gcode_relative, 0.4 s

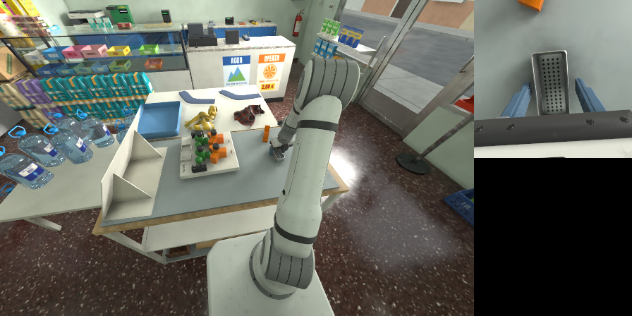R 568 -198 41, 22 1 -97, 6 -100 0, 66. Base. Camera 1 136 678, 66 -12 -74, -18 -98 0

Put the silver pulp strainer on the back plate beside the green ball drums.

G91 G1 X0.0 Y0.0 Z0.0 A0.0 B0.0 C0.0 S31.5
